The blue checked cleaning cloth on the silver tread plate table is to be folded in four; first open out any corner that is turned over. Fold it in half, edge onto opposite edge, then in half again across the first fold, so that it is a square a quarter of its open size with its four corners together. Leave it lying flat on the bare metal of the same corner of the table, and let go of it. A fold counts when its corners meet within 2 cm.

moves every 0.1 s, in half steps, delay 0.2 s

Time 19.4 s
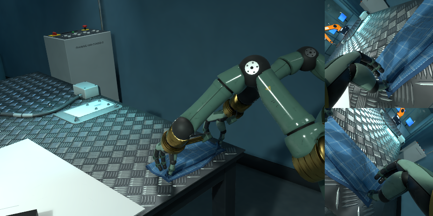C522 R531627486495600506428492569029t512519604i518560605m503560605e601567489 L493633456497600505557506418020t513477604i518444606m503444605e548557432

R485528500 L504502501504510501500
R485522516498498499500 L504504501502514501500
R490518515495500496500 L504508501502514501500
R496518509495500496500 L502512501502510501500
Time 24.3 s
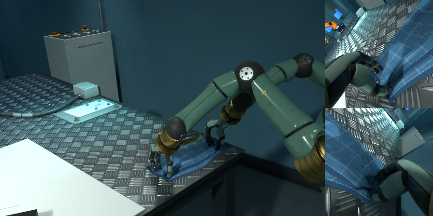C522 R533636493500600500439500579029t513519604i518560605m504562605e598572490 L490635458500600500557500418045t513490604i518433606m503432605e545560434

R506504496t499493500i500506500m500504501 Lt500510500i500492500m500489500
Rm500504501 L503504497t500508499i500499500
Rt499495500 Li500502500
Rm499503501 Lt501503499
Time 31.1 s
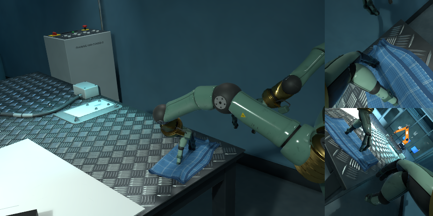C522 R558623496482598509411480540045t513510605i518568605m503568605e632563507 L508636481501600501449501414081t512507604i518414605m504414605e532572431

R516500498 L503504508500464500500m499501500
L505504509500462500500
L505504509500460500500m499501500
L506504511500460500500
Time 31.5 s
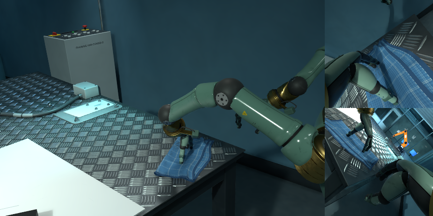C522 R561623496478597510410476538045t513510605i518568605m503568605e636565508 L508636483500600501468502405080t513507604i518414605m504414605e533568428

L508504512500462500500
L511504511500462500500
L513504510500462500500
L514504508500462500500e520488508
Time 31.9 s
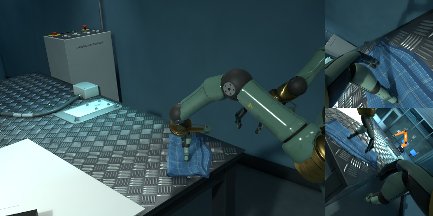C522 R561623496478597510410476538045t513510605i518568605m503568605e636564508 L509636485500600501496501400080t513507604i518414605m503415605e537563429

L515504506500462500500t501498500
L514504503501460498500
L516504502500462500500
L519504501500462500500m501500500
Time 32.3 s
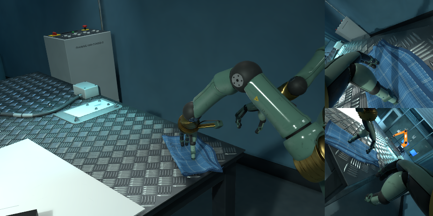C522 R561623496478597510410476538045t513510605i518568605m503568605e636564508 L512636488500600501528501404079t513506604i518414605m503415605e544559432

L520504499500462500500t500499500m501500500
L519504497500462500500
L517504496500468500500t501500500e539500520
L513504494500478500500e530502516
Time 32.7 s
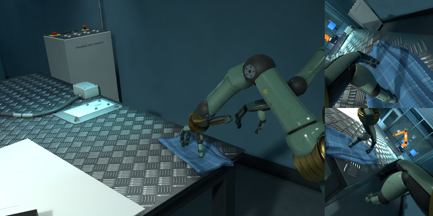C522 R561623496478597510410476538045t513510605i518568605m503568605e636564508 L515636488499600501553501415079t512506604i518414605m504414605e554557436

L509504495500488500500
Lt501499500
hold
Lt502497500
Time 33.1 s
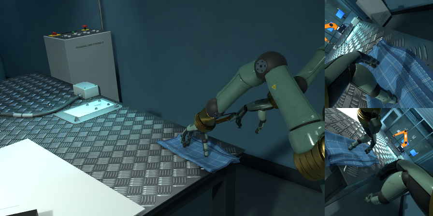C522 R561623496478597510410476538045t513510605i518568605m503568605e636564508 L517636488499600501562501421079t512506604i518414605m504414605e558557438

hold
Lm499501501
R497500497 Lt501498500
hold
Lt500499500m500502500
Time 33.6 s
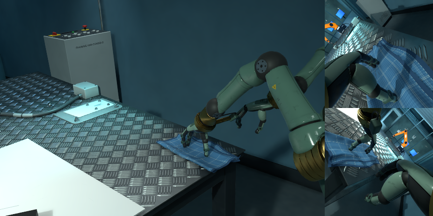C522 R561623496478597510410476538045t513510605i518568605m503568605e636564508 L517636488499600501562501421077t514504604i518414605m503414605e559557438

hold
R500500496
hold
hold
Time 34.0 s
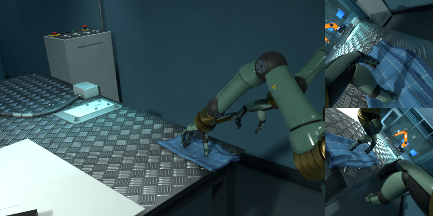C522 R560623496478597509410476538045t513510605i518568605m503568605e635564508 L517636489499600501562502421076t514503604i518414605m503414605e559557438

Lt499499500
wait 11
Lt499500500
Lm501502500
Lm501502501
hold
Lm500502501
hold
hold
L500504494
Lm500501500
hold
hold
hold
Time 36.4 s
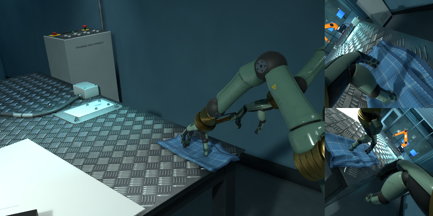C522 R560623496478597510410476538045t513510605i518568605m503568605e635564508 L517636488499600501562502421076t513503604i518414605m503415605e558557438

Lm499501500
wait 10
Lt501500500
Lm501500500
hold
hold
hold
hold
hold
Lm499500500
hold
Lt499500500
Lm500501501
hold
hold
hold
hold
hold
hold
Lt501500500
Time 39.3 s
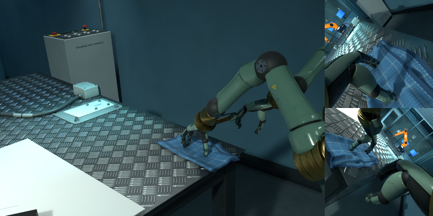C522 R560623496478597510410476538045t513510605i518568605m503568605e635564508 L517636488499600501562502421076t513503604i518414605m503415606e558557438

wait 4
Lm500500499
hold
hold
hold
Lm500500501
hold
hold
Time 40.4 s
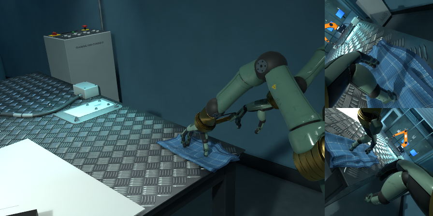C522 R560623496478597510410476538045t513510605i518568605m503568605e635564508 L517636488499600501562501421076t513503604i518414605m504414605e559557438

Lt499500500
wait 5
Lt500499500m500501500
hold
hold
hold
L499504491500496500500
L498504488500494500500
L499504487500492500500
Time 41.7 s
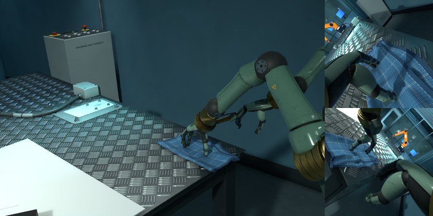C522 R560623496478597510410476538045t513510605i518568605m503568605e635564508 L517636488499600501562501421076t513502604i518414605m503414605e558557438

Rt500501500i500499500 L498500484500492500500t500499501i500502500m499503500
R499500493502500505500t500505500i500497500m500498500 L499486487502498501500
R497500486503500508500t500502500i500498500 L500470489503508503500t500496502i500502500m500506500
R497500481503500508500t500504500i500497500 L501464481507520505500t499499501i500503500m500503500
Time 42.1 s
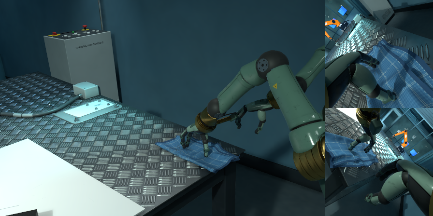C522 R560623496478597509410476538045t513510605i518568605m503568605e635564508 L517636487499600501565501424074t513502604i518415605m503415605e559556438

R497500481503500508500t499500500i500499500 L501468470509530506500t499498500i500504500m501504500
R494500478505498509500t500499500m500499500 L500472457510534506500t500500499i500501500m500501500
R492500477505500509500t500501500i500499500 L502478447511536504500t500496500i500502501m500502500
R491502473504500510500t501500500i500499500m500499500 L509484445511536504500t500498499i500505500m500504500
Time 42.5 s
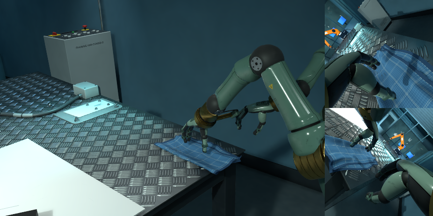C522 R559623493472595512412470537039t513514605i518565605m503567605e633565509 L517629484496600506555507416068t513500605i518419605m503420605e550550425

R490506470505500515500t500501500 L516492448511534504500t500498500i500504500m500502500
R486506464506500517500m500498500 L526500452519528506500i500500499m500503500
R483508461508500518500i500499500m500499500 L531504454527522507500t500496500i500503500m500505500
R480512458509500516500t500505499i500496499m500498499 L535508451533520504500i500504500
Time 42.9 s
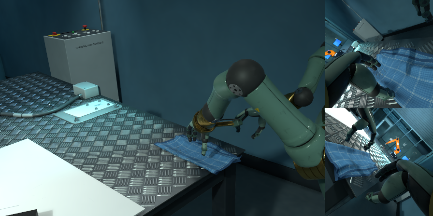C522 R556624487463591516416459535038t513514605i518564605m503566605e624568508 L519625472494598518527519406061t513497605i518424606m503423605e531556394

R482512458507500516500t500502500i500499500m500498500 L537510450531518504500i500505500m500505500
R489508470504500512500t500504500i500498500m500498500 L529508464523512503500t500496500i500504500m500505500e492588428
R495506485503500508500t500499500i500501500m500499500 L520504482513508501500t500496500i500504500e499558459
R499506493502500505500t500499500 L513504488509506499500t500498500i500501500m500501500
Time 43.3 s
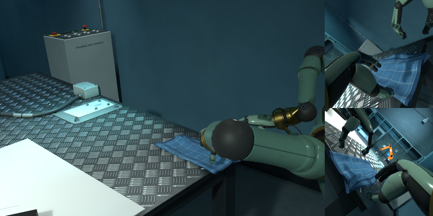C522 R552626479453586520421449533033t513517604i518562605m503564605e614571505 L525626464494592539514540409053t513494605i517427605m503428605e525573375

R499506493502500505500i500501500 L512506487509506499500t500494500i500504500m500502500
R497506490502500505500 L520506493511508500500t500499500i500501500m500501500e504548480
R498504488502500505500e490506498 L525504497512510498500t500495500i500504500m500502500e504576480
R496504488502500505500e483512493 L513504484511508500500t500499500m500502500e520588467
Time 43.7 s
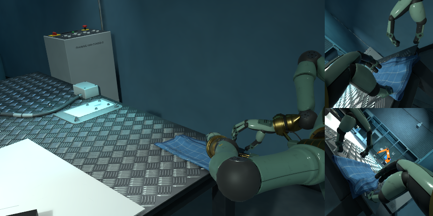C522 R551627476449583522423444532034t513516604i518563605m503562605e609574503 L528627461495588548509548413046t513490605i517430605m503432605e526585367

R495510485505500509500i500499500 L507510473516510502500t500497500
R496516483506500513500 L508518469525514503500i500503500m500503500
R498522484505500515500 L508522480525510503500t500497500m500501500
R499528491506500513500 L504528491517502500500t500498500i500502500m500502500
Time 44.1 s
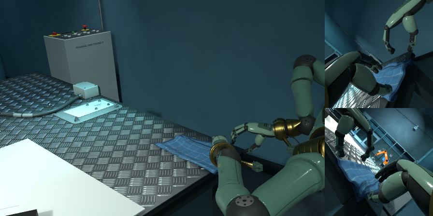C522 R549628474445580524426440531034t513516604i518563605m503562605e605577500 L531628458499583556503556417040t513487605i517434605m503434605e530601360

R501534496504500512500 L505536498513500501500t500497500i500502500
R503536499504500512500 L504540500511500500500t500493499i500505499m500503500
R503524499 L504528500506500500500t500499500i500502500m500501500
Lt500501500m500501500
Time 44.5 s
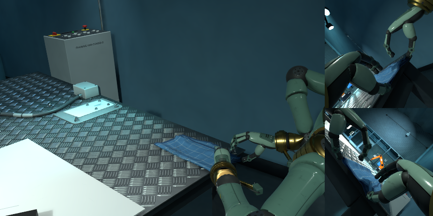C522 R548635471436572527433431528034t513516604i518562605m503562605e597587496 L532635455501572569499569428034t513483605i517437605m503436605e533603357

Lt500503500
hold
R503500499 Lt500501500
hold
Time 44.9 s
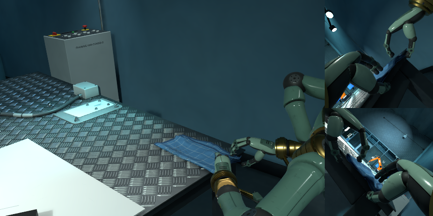C522 R548637471435571527435429527033t513516604i518562605m503562605e597588496 L532637455501571570499570429032t513482604i517438605m503438605e532603358

hold
L502498501
hold
L502500501
hold
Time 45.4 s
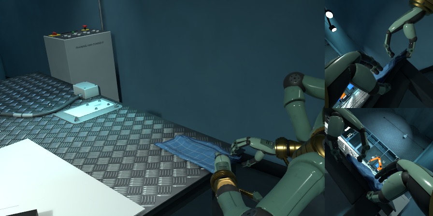C522 R548637471435571527434430528033t513516604i518562605m503562605e597588495 L532637455501571570499570429033t513483604i517438605m503438605e532603358

hold
R495504502t500497500i500504500m500503500 L505498509
R486504503 L503500514
R484502509i500503500 L496502516500502500500
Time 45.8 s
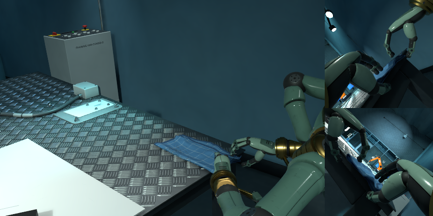C522 R547637471435571527435430527035t513516604i518563605m503563605e597588495 L532637456501571570499570429033t513483604i517438605m503438605e531603359

R485500516t500501500i500499500m500500501 L489500517500500500500
R491500516t500506500i500496500m500498500 L490496515
R496500509t500504500i500497500m500497500 L494496510i500501500
R501498503i500499500m500499500 L499496504t500495500i500504500m500501500e491484516
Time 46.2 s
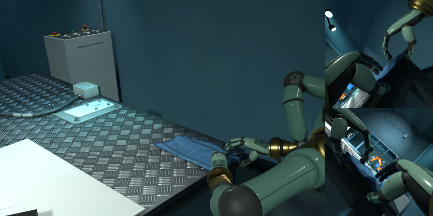C522 R544638474435571527434430528038t513514604i518565605m503565605e597587496 L530637459501571570499570429033t513483604i517438605m503438605e526596365

R504496500t500505499i500496499m500497499 L501496498t500497500m500503500
R507496499t500503500i500495500m500495500 L501498496t500497500i500502500m500501500
Rt500503500 L502498494t500494499i500504499m500503500
R507498499t500502501i500497501m500496501 Lt500496500i500503500m500505500
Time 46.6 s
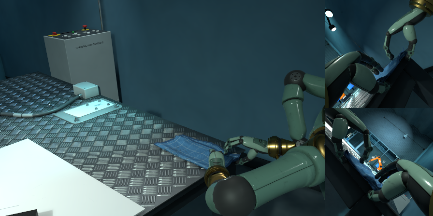C522 R544637474435571527434430527027t513520604i518559605m503561605e598587497 L528637460501571570499570429027t513480604i517442605m503440605e524593367

R507498499t500503500i500496500m500495500 L504498495t500496500i500505500
R507498499t500504500i500495500m500495500 L504498495t500497500m500505500
R508498497t500504500i500494500m500494500 L504498495t500497500i500505500m500505500
R508498497t500504500i500495500m500495500 L503498493t500497500i500505500m500505500
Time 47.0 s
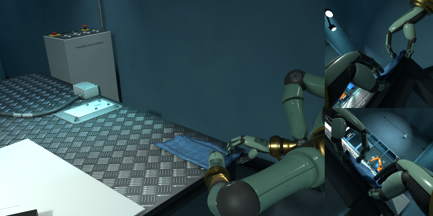C522 R544637474435571527434430528021t513523604i518556605m503556605e598586497 L528637459501571570499570429018t513476604i517446605m504444605e525594366

R507498499t500504500i500495500m500494500 L501498492t500497500i500505500m500505500
Rt500504500i500494500m500494500 Lt500496500i500505500m500505500
Rt500504500i500494500m500494500 Li500505500m500505500
Rt500504500i500494500m500494500 Lt499496500i500506500m500505500
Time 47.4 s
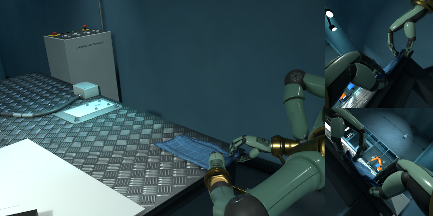C522 R545636474435571527434430527008t513528604i518548606m503548606e598586497 L528637458501571570499570429008t513472604i517452606m504451605e528600362

Rt500505500i500494499m500494499 L504498500t499496500i500506499m500505500
R502490501499500497500t500505500i500493498m500494499 L508486501496502500500t500496500i500507498m500505500
R502478501497500492500t499506499m500495499 L504476501491500501500t500495500m500506500
R502472501496500490500t500506499 L498472499488498502500t500493499m500506499
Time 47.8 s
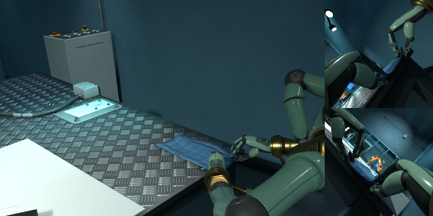C522 R545636474436572527434430528000t513531605i518543606m503542606e598585497 L529635458502572569499569428001t513470605i518457606m503456606e529601361

R502472501496500490500t500508498m500498499 L500474500488500502500t500493498i500503499m500503498e496482500
R502482501t501512496i499493497m501496498 L504482501494500500500t501488496i499507497m500504497e492482503
Lt501487496i499508497e494492504
Rt500512496
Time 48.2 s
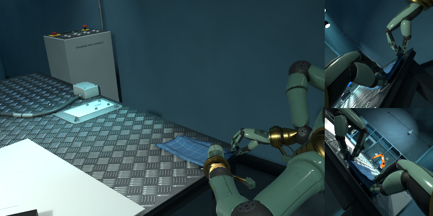C522 R545631474441577525429436530000t513531606i519543606m503541606e601580498 L528631458501577564499564423000t513469606i518457606m503458606e530601360

Ri498492497 Lm501504498
hold
hold
hold
R506500502
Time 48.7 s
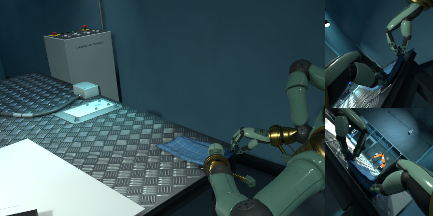C522 R545631474441577525429436530000t513531605i518543606m504541606e602579498 L528631458501577564499564423000t513469605i518457606m503458606e530600360

hold
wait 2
L503500499
hold
R504492501499500497500 L502492501497500501500
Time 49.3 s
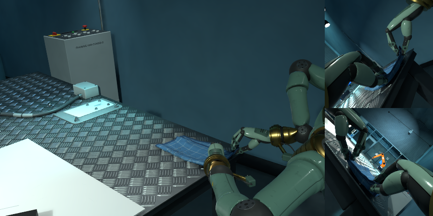C522 R545631474441577525429436530000t513531605i517543606m504541606e602579498 L528630458501577564499564423000t513469605i518457606m503458606e530600360

R500470504496500488500 L502468505487498501500
R497450507493502480500 L501448509478494500500
R494438510489504478500e545446507 L495438513474492500500
R487440516489504478500e543456504 L485440522474490500500
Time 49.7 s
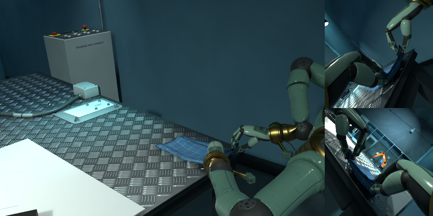C522 R545628475444579524427439530000t513531605i517543606m504541606e604576499 L528628459500579561500561421000t513468605i518457606m503458606e530599360

R474448528490502477500e534466501 L471450534475490499500
R461460538489502478500 L459462544475488499500e469438567
R454476546489504478500 L452478550475488499500
R452492550489504478500 L453494552475488499500
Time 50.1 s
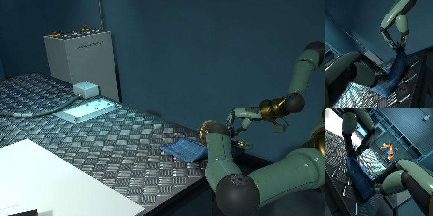C522 R542616478459589519419455536000t513531605i517544606m504541606e613566500 L524616463498590545506545411000t513468605i518457606m503458606e524589368

R453504548490504481500 L451506552477486499500
R455514547490504481500 L452518550477484499500
R459526544489504478500 L455528547475484499500
R462536541489504478500 L459536544475486497500
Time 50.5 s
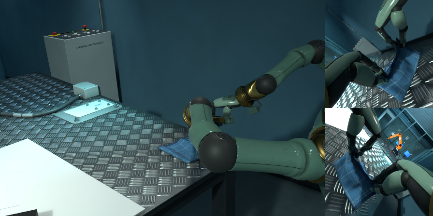C522 R530615489477596512413474543000t513531605i517544606m504541606e609566498 L512615475497597524516524404000t513468605i518457606m503458606e519577389

R465540538490504481500 L463540539475486497500
R472540532490506481500 L468540532475484497500
R480536524491506479500 L475536524476484495500
R487528516490504483500 L483528517479486494500
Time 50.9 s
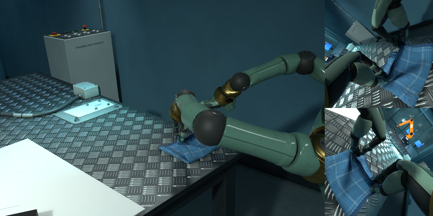C522 R521623497493600504412492547000t513531605i517544606m504541606e599576494 L503623484499600505527505404000t514468605i518457606m503459606e520576407

R499516508495502491500 L493514508488490497500
R506504502499500497500 L500504500
R509500499
hold
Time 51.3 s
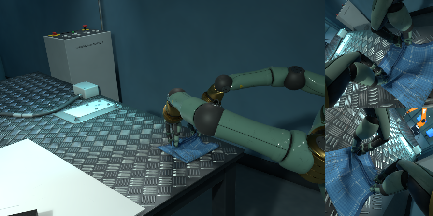C522 R518628500503600498413504549000t513531605i517543606m504541606e594582490 L500628487504600493534492406000t514468605i518457606m503459606e521577415

hold
R495498513505494509500 L488498513
R482498523510490517500 L474498526
R481506527509488514500 L471506529
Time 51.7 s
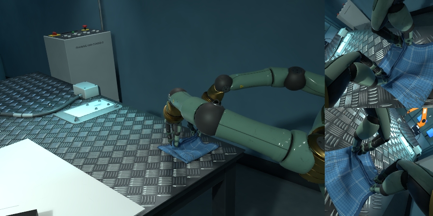C522 R518628500503600498413504549000t513531605i517543606m504541606e594582490 L500628487503600494535493406000t514468605i518457606m503459606e521577415

R482514523506490511500 L476516523
R490518513 L484520513
R498518506 L492518503
R504512501 L499510497
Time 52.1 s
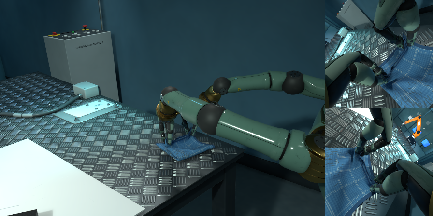C522 R512630506493600503410492542000t513531605i517543606m504541606e592587489 L493630493504600493535492407000t514468605i518457606m503459606e524583425

hold
hold
hold
R518474488 L515474484503502503500
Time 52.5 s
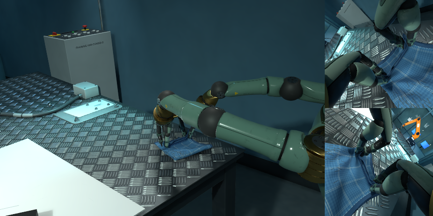C522 R511632506492600504409492542000t513531605i517543606m504541606e591589487 L492632494503600493535493407000t514468605i518457606m503459606e524584426

R527448474 L528448468507502505500
R539434462501500503500 L541434452509502504500e481458428
R546434454501502503500 L550432445509502504500e487464424
R551438447 L554436440507502503500
